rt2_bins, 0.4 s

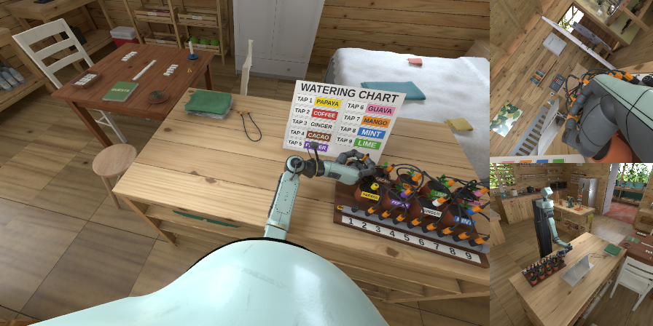R 647 -299 969, 73 -69 6, -69 -73 0, 0, tips 22 42 129, 24 69 131, 8 54 76, -14 52 67. Base. Camera 102 18 1522, 59 15 -79, 25 -97 0

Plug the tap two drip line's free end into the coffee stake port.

0 130 128 127 128 128 128 255 128 129 128 129 127 128 128 128 128 128 128 128 128 128 128
